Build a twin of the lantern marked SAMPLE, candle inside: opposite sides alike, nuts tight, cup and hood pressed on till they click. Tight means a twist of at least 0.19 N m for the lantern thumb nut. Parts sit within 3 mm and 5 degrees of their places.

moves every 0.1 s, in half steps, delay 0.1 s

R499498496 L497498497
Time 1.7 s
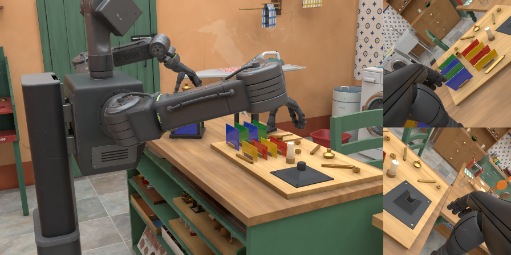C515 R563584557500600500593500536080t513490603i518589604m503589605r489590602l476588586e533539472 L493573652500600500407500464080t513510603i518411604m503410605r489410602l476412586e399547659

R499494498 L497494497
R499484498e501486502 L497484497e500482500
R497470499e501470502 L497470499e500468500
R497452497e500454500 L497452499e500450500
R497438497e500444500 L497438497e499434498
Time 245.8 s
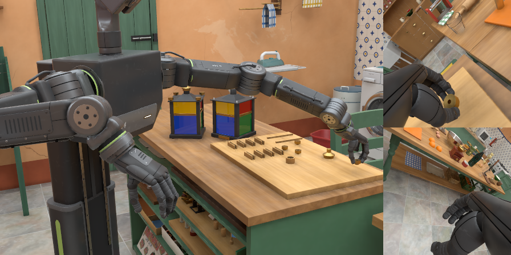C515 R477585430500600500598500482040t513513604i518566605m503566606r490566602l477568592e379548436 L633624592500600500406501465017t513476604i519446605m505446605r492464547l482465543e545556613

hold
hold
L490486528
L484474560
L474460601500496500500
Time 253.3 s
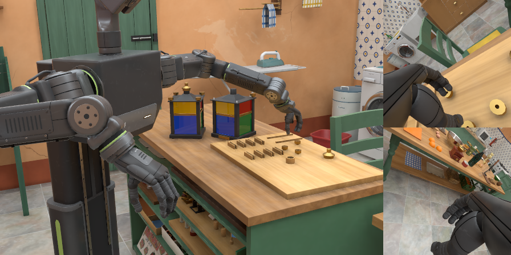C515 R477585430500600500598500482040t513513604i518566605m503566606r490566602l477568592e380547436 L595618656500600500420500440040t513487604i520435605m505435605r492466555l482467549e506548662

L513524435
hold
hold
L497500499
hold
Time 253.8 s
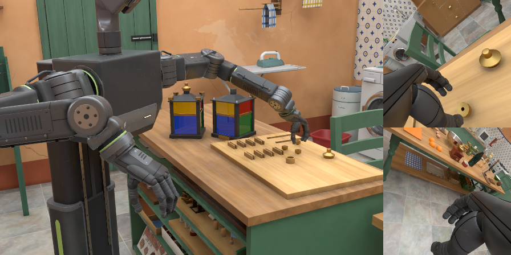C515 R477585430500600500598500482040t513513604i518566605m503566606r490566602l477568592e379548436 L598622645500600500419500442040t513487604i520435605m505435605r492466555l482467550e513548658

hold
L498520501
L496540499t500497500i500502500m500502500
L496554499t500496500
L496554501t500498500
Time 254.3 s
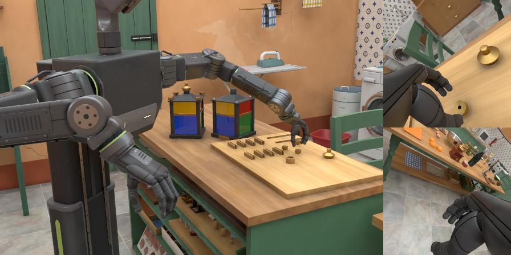C515 R477585430500600500598500482040t513513604i518566605m503566606r490566602l477568592e379547436 L597626645500600500419500442038t513486604i520436605m505436605r492466555l482467550e514548657

L498538501t500496500i500502500m500502500
Lt500500501i500501500m501500500
Lt500501500
Lt500499500i500503500m500502500
Lt500495500i500505500m500505500
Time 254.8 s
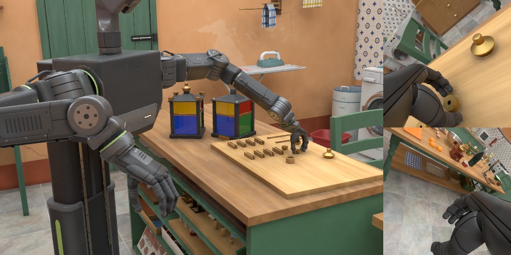C515 R477585430500600500598500482040t513513604i518566605m503566606r490566602l477568592e379548436 L597633645500600500419500442034t513484605i519437605m506437605r492466555l482467550e517549655

Li500505500
Lt500495500i500505500m500505500
Lt500495500i500505500m500505500
Lt500495500i500505500m500505500
Lt500501500i500505500m500505500
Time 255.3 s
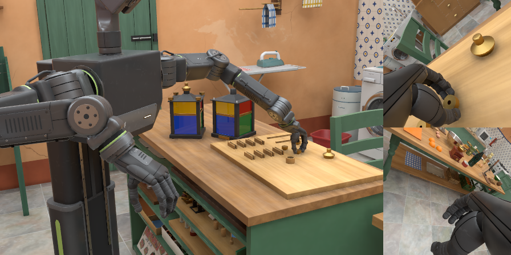C515 R477585430500600500598500482040t513513604i518566605m503566606r490566602l477568592e379547436 L597633645500600500419500442020t513478605i520446606m506444605r492466555l482467550e517549655

Lt500498499i500501499m500501499
Lt501491497i500503498m500503498r500500499l500500499
Lt501484495i499504498m500505497r500500497l500500498
L498498501t501484496i499506499m499507498
Ll500500498
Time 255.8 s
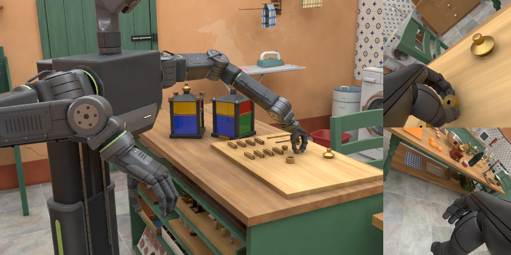C515 R477585430500600500598500482040t513513604i518566605m503566606r490566602l477568592e379548436 L597633645500600500419500442017t513475604i520447605m505445605r492466553l482467548e517549655

Lt500487496i499507498m499508497r500500498l500500498
Lr500500498
Lr500500498l501499498
hold
Lr500500498l500499498
L498492501
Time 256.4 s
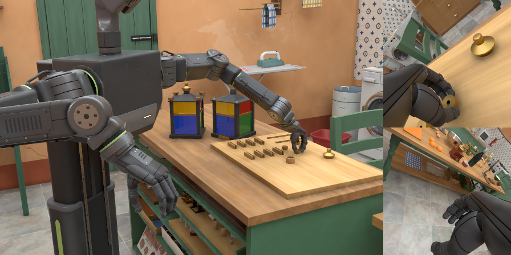C515 R477585430500600500598500482040t513513604i518566605m503566606r490566602l477568592e379547436 L597633645500600500419500442016t513476604i520448605m505445605r492466550l483466545e517549655

L497480499
L497464499r500499498l500499499
L496446499
L496446499
L496460499
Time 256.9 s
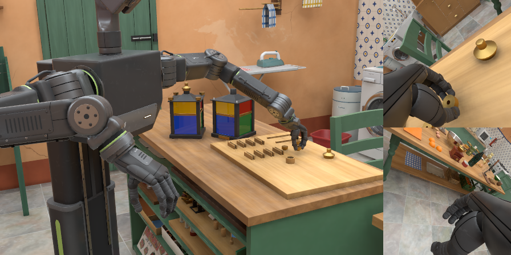C515 R477585430500600500598500482040t513513604i518566605m503566606r490566602l477568592e379548436 L597628645500600500419500442016t513476604i520448605m504445605r492466548l482465543e515549656

Lr500499499
hold
hold
hold
L488480521500502500500
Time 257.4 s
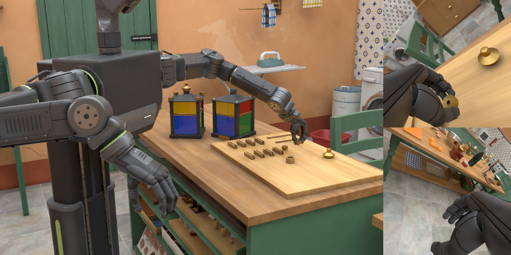C515 R477585430500600500598500482040t513513604i518566605m503566606r490566602l477568592e379547436 L597623645500600500419500442016t513476604i520448605m504445605r492464547l482465543e513548658

L475460546500504500500e452504526
L459436576500510500500e419510543
L447422597498516501500e400514547
L436416609498524501500e388514544
L431414612500526500500e386512537
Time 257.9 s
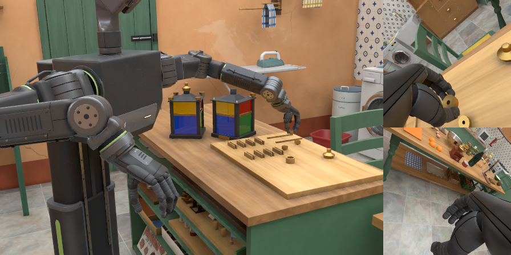C515 R477585430500600500598500482040t513513604i518566605m503566606r490566602l477568592e379548436 L591613657500600500415500447016t513475604i520448605m504445605r492464547l482465543e503549663

L425412612500528500500t499487496r499499500e387510528
L418412612500530500500
L413414610500530500500
L411418608502530499500
L405420604502532499500e422502504
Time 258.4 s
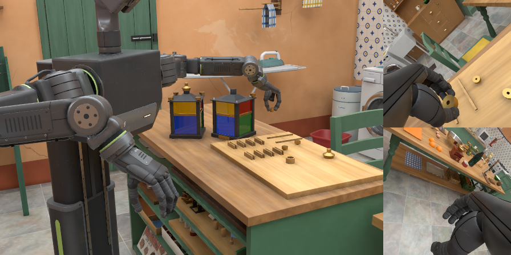C515 R477585430500600500598500482040t513513604i518566605m503566606r490566602l477568592e380547436 L575596679500600499406500465016t512475604i520448605m504445605r491464547l482465543e480551669

L400422601502532499500e429508500
L395430597500532500500e441512498
L391440592500532500500
L395462578500528500500
L408486559501522502500e456500495
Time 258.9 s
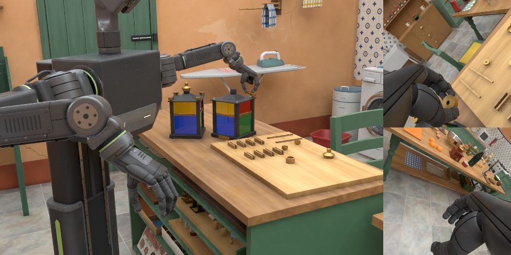C515 R477585430500600500598500482040t513513604i518566605m503566606r490566602l477568592e380547436 L553581701501600500401501488016t512475604i519448605m504445605r491464547l482465543e464552669

L438514537e465490496
L466532517501506502500
L487530506
hold
L499508498
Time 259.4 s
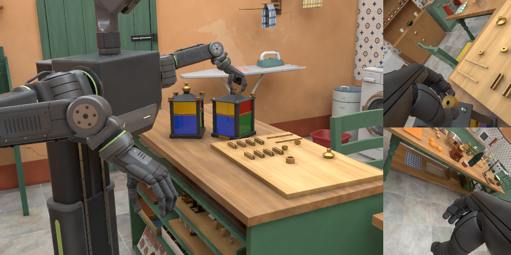C515 R477585430500600500598500482040t513513604i518566605m503566606r490566602l477568592e380548436 L545585706500600500400500493016t512475604i519448605m504445605r491464547l482465543e459552668

L499502498
hold
hold
L499508498
L499520498
L497526499
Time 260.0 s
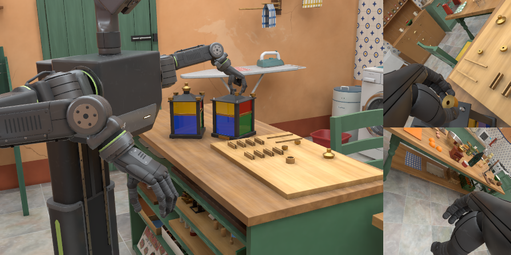C515 R477585430500600500598500482040t513513604i518566605m503566606r490566602l477568592e380548436 L545587706500600500400500493016t512475604i519448605m504445605r491464547l482465543e459553668

L497524499
L497520499
L497514499
L497512499
L497512499
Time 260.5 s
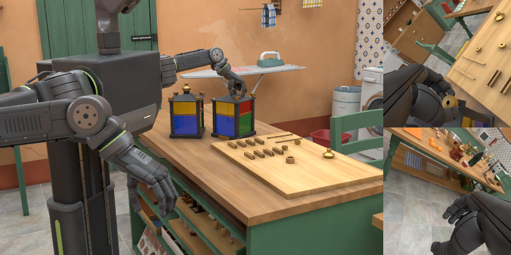C515 R477585430500600500598500482040t513513604i518566605m503566606r490566602l477568592e380548436 L545591705500600500400500493016t512475604i519448605m504445605r491464547l482465543e459554668

L497512499
L497510499
L497506499
hold
Lt502488497m501509497
hold
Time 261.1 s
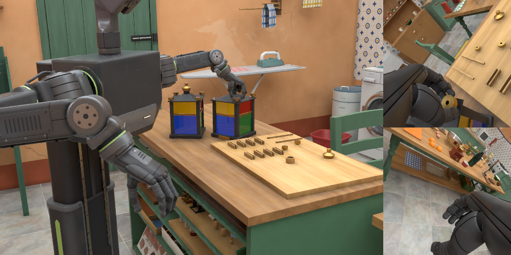C515 R477585430500600500598500482040t513513604i518566605m503566606r490566602l477568592e380548436 L545592705500600500400500493016t512475604i519448605m506445605r491464547l482465543e458555668

hold
L497500499t501494498i499503499m500505498
L497498499t499500500i499500500m499500500
Lt500501500i500499500m499499500
L499492498t500501500i500498500m499499500
L506472498t500502500i500498500m500498500
L518452492500498500500t500499500i500501500m500501500
L550456480500488500500t500505500i500494500m500495500r500500501l500500501
L584480467500474500500t501509500i501490500m500492500r500502503l500501503
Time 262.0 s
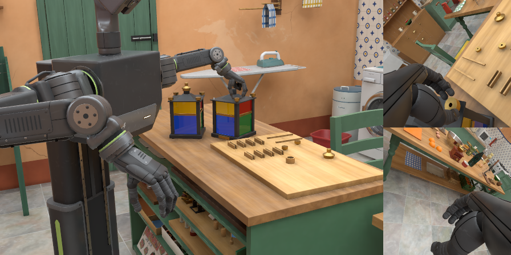C515 R477585430500600500598500482040t513513604i518566605m503566606r490566602l477568592e380548436 L545589705500600500400500493021t511478604i519446605m505442605r491464547l482465543e459554668

L609516454500462500500i501490500r500501502l501502504
L618546448500456500500r500501505l500501503
L616566444501454497500i500497500l500500502
L611574446501452497500l500500501
L606580443501452497500r500500502l500500501e600498491
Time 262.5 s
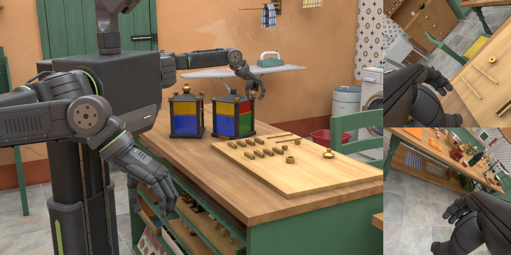C515 R477585430500600500598500482040t513513604i518566605m503566606r490566602l477568592e380548436 L565592697499600500405499470039t512486604i520435605m505434605r491466552l482466547e472548670

L601582442501454497500r500500502l500500501e606504485
L602584438501454497500
L602586438501454497500
L602584438502454499500r500501501
L598580439502456499500
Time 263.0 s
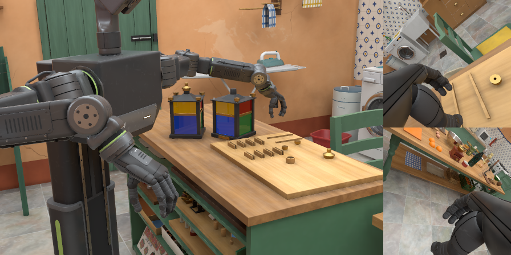C515 R477585430500600500598500482040t513513604i518566605m503566606r490566602l477568592e380548436 L588611684499600499422499438039t512487604i520434605m505434605r491466555l481466549e500548664

L585566445502464499500
L568548455503474497500
L543526469
L520510483501492497500
hold
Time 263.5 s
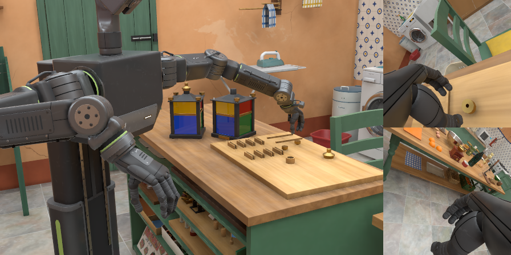C515 R477585430500600500598500482040t513513604i518566605m503566606r490566602l477568592e379548436 L603622675500600500435500424039t512487604i520434605m505434605r491466556l481466549e517549655

hold
hold
hold
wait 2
L497500503
hold
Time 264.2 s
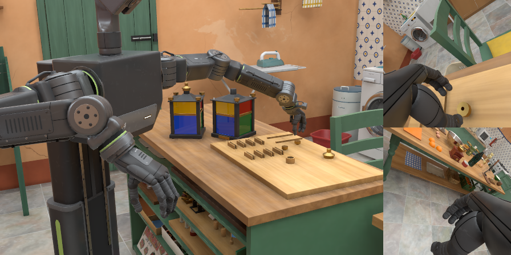C515 R477585430500600500598500482040t513513604i518566605m503566606r490566602l477568592e379548436 L604622674500600500437500423039t512487604i520434605m505434605r491466556l481466549e519549654

hold
hold
L496518499
L496540499t501498500i500502500m501503500l501501501
L496554499t501496500m500502499
